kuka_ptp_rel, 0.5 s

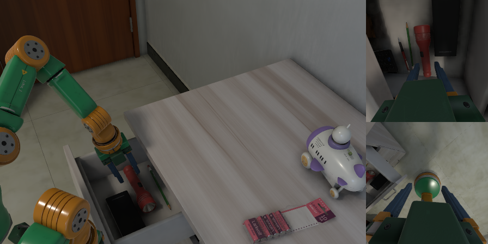R joints 100 -2 -73 79 -83 108 -96, 327 37 254, 0 0 -100, 0 -100 0, 80. L joints 36 117 -83 122 67 -35 -22, 204 432 67, 18 17 -97, -69 -69 -25, 39. Torso joints 571. Camera 560 -192 902, -22 70 -67, 95 30 0

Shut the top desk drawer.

R: PTP_REL {A1 0.04, A2 0.06, A3 -0.02, A4 0.02, A5 0.04, A6 -0.02, A7 -0.03}
L: PTP_REL {A1 -0.09, A2 0.38, A3 0.64, A4 0.48, A5 0.82, A6 -0.79, A7 -0.48}
SET_torso({t1 1.3})
